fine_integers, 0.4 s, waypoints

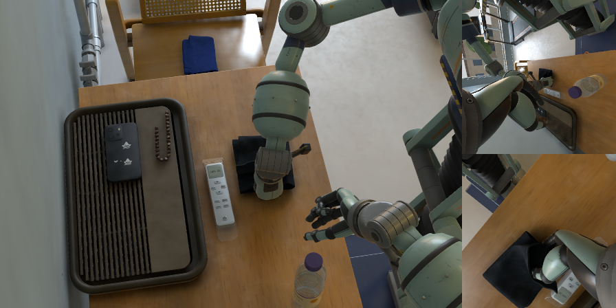R 461 -138 40, 7 -81 -58, -5 58 -82, 16, tips 15 33 123, 23 65 125, 6 63 125, -10 41 62. L 441 188 349, 73 -11 -68, 42 85 32, 25, tips 15 -27 124, 23 -66 125, 6 -67 125, -10 -40 66. Camera 691 818 1578, -8 -55 -83, -99 15 0
46108,-13849,4033,-1140,27531,-14228,1558,1500,3307,12344,2307,6471,12466,598,6260,12461,-1001,4098,6197,44122,18831,34909,6818,22151,1515,2495,1530,-2659,12430,2334,-6633,12509,594,-6675,12502,-974,-4011,6573

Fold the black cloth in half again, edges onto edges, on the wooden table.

45971,-13434,4033,-1137,27531,-14228,1695,1507,3227,12436,2284,6539,12450,596,6219,12445,-1002,4038,6458,44125,18808,34914,6760,22184,1568,2555,1536,-2674,12429,2332,-6638,12508,573,-6751,12476,-975,-4004,6573
